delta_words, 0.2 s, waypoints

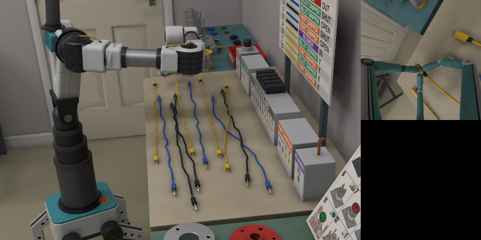R -84 850 2168, -6 82 57, 9 57 -81, 11, tips 0 -10 164, 11 4 165, -12 5 165. Base. Camera 877, -3 45 89, 100 6 0

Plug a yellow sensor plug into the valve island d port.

R right 5 up 2 near 10 cw 1 close 11t500501500i489499494m511499495 B500500500
